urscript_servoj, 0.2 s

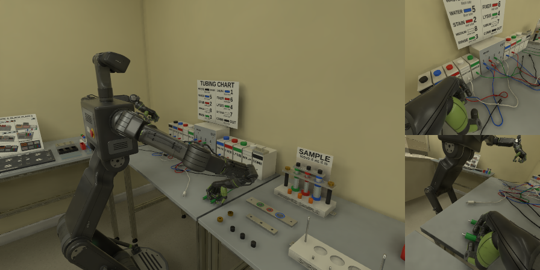R joints 53 63 -78 60 124 -98 -100, 319 -420 849, -45 5 -89, -13 98 12, 10, tips 18 29 106, 17 65 108, 7 43 74, -10 40 66, -21 39 60. L joints 38 91 -37 102 119 -55 -3, 423 375 1069, -11 -42 -90, -97 26 0, 17, tips 17 -24 106, 17 -69 108, 6 -44 74, -10 -40 66, -22 -39 59. Torso joints 471. Base. Camera -281 -1095 1445, 60 75 -28, 78 -63 -1
servoj([0.9312, 1.1010, -1.3678, 1.0514, 2.1631, -1.7098, -1.7515]) # right
rq_move(228) # right
set_thumb([0.018, 0.029, 0.106]) # right
set_index([0.017, 0.065, 0.108]) # right
set_middle([0.007, 0.043, 0.074]) # right
set_ring([-0.010, 0.040, 0.066]) # right
set_little([-0.021, 0.039, 0.060]) # right
servoj([0.6629, 1.5931, -0.6467, 1.7887, 2.0785, -0.9611, -0.0569]) # left
rq_move(209) # left
set_thumb([0.017, -0.024, 0.106]) # left
set_index([0.017, -0.069, 0.108]) # left
set_middle([0.006, -0.044, 0.074]) # left
set_ring([-0.010, -0.040, 0.066]) # left
set_little([-0.022, -0.039, 0.059]) # left
set_torso([0.471])
set_base([0.000, 0.000, 0.0000])

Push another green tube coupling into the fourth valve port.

servoj([0.9299, 1.1005, -1.3681, 1.0501, 2.1636, -1.7095, -1.7528]) # right
rq_move(246) # right
set_thumb([0.018, 0.034, 0.106]) # right
set_index([0.018, 0.060, 0.108]) # right
set_little([-0.021, 0.038, 0.059]) # right
rq_move(210) # left
set_index([0.016, -0.070, 0.108]) # left
set_middle([0.006, -0.043, 0.074]) # left
set_little([-0.022, -0.040, 0.059]) # left
set_base([0.000, 0.000, 0.0001])
